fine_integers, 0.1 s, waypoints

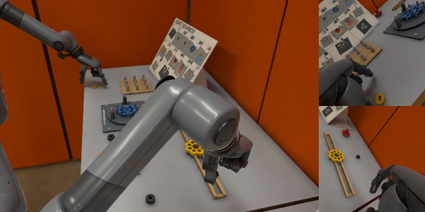R 479 -441 162, 0 0 -100, 96 28 0, 15, tips 17 24 108, 26 68 109, 6 44 75, -13 40 67. L 469 386 31, 0 -1 -100, -86 51 0, 70, tips 17 13 122, 29 -105 124, 6 -43 74, -13 -40 67. Base. Camera 170 -708 559, 44 73 -52, 86 -51 0
47877,-44125,16220,18893,25085,-51,1491,1690,2439,10757,2584,6758,10931,560,4402,7455,-1311,4024,6655,46889,38618,3146,15619,-27241,82,7014,1675,1253,12193,2893,-10475,12388,560,-4346,7442,-1309,-4006,6679,0,0,0

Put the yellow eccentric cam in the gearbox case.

47865,-44125,16229,18747,25143,16,1503,1699,2349,10759,2540,6697,10931,560,4384,7306,-1326,4022,6665,46888,38616,2947,15360,-27338,-39,6434,1672,684,12387,2799,-9929,12473,560,-4339,7443,-1332,-4005,6592,-5,1,1
